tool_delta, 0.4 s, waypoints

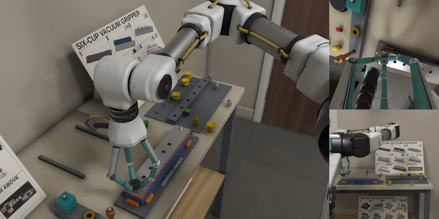R -83 592 515, 4 100 -3, 66 0 75, 21, tips 0 -17 199, 15 8 199, -14 9 199. Base. Camera 659, -1 59 81, 100 2 0

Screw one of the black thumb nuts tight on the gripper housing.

R500500500499500605484t500514495i481489493m518487492 B500500500
